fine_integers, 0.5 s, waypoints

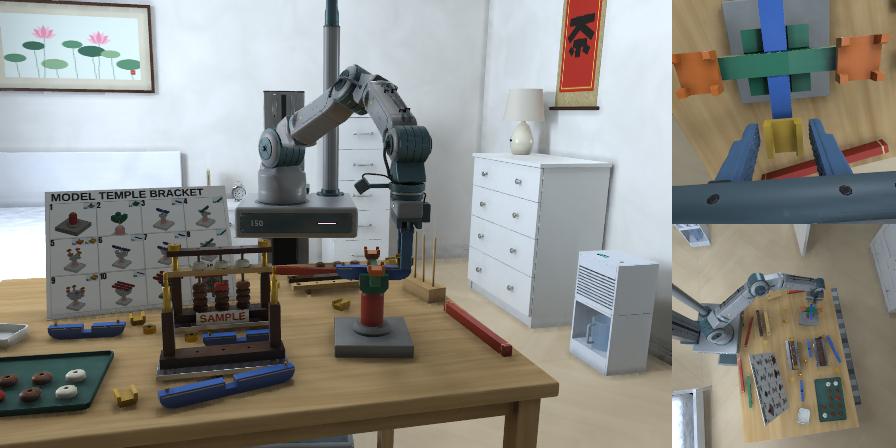R 672 267 934, 0 0 -100, -100 5 0, 45. Base. Camera 1716 80 1217, -98 5 -20, 5 100 1
67245,26682,93362,21642,-22721,29,4462,0,0,0

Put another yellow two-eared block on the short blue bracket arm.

67163,26548,95943,21642,-22719,29,4462,-5,2,-3
